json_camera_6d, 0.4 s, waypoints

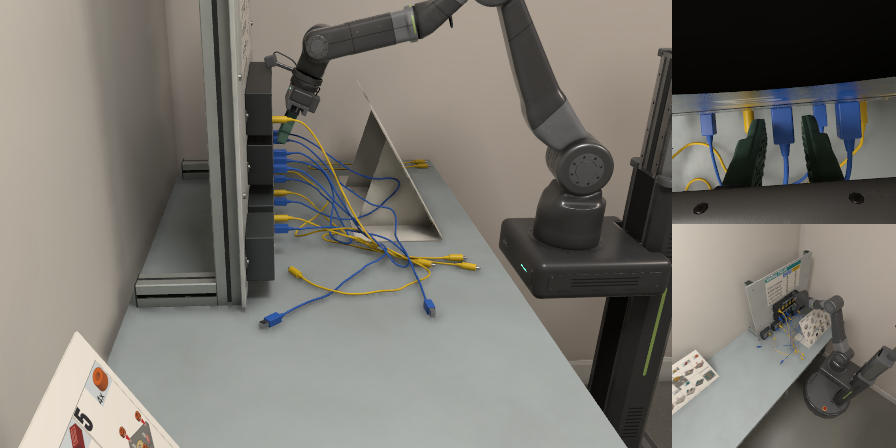R -121 -200 1508, -40 85 34, -9 -41 91, 27. Base. Camera 613, 2 -92 -40
{"arm": {"position": [-0.121, -0.200, 1.508], "rotation": [-0.910, -0.338, -0.239, -0.088, -0.407, 0.909], "gripper": 0.027}, "base": [0.000, 0.000, 0.000]}

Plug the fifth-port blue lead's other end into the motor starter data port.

{"arm": {"position": [-0.091, -0.233, 1.480], "rotation": [-0.903, -0.315, -0.292, -0.151, -0.404, 0.902], "gripper": 0.027}, "base": [0.000, 0.000, 0.000]}
